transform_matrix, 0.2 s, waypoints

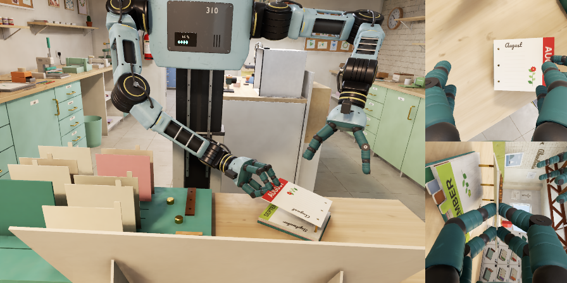R 367 217 72, 67 73 -12, 5 11 99, 0, tips 19 -4 130, 19 7 130, -19 6 130, -19 -5 130. L 426 348 180, 36 -23 -91, -54 -84 0, 112, tips 18 66 131, 19 -66 131, -19 -66 131, -19 66 131. Base. Camera 1062 40 441, -94 2 -33, 0 100 4
right matrix: -0.740 0.053 0.670 0.367 0.672 0.114 0.732 0.217 -0.038 0.992 -0.120 0.072; gripper: 0.000; thumb: 0.019 -0.004 0.130; index: 0.019 0.007 0.130; middle: -0.019 0.006 0.130; ring: -0.019 -0.005 0.130
left matrix: 0.761 -0.543 0.355 0.426 -0.492 -0.840 -0.230 0.348 0.423 0.000 -0.906 0.180; gripper: 0.112; thumb: 0.018 0.066 0.131; index: 0.019 -0.066 0.131; middle: -0.019 -0.066 0.131; ring: -0.019 0.066 0.131
base: 0.000 0.000 0.000

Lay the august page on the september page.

right matrix: -0.740 0.054 0.671 0.367 0.672 0.114 0.732 0.217 -0.036 0.992 -0.121 0.066; thumb: 0.019 0.013 0.120; index: 0.019 -0.025 0.107; middle: -0.019 -0.025 0.106; ring: -0.019 0.025 0.108
left thumb: 0.018 0.066 0.132
